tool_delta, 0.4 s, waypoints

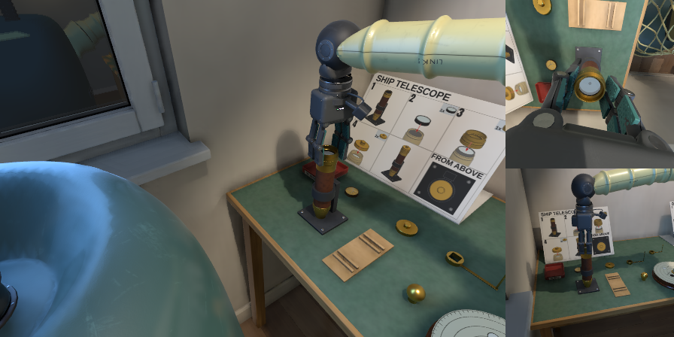R 154 368 573, 0 100 1, -94 0 -34, 48. Base. Camera 1362, -3 58 81, 100 5 0

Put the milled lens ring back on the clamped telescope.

R501501501499502599491 B500500500
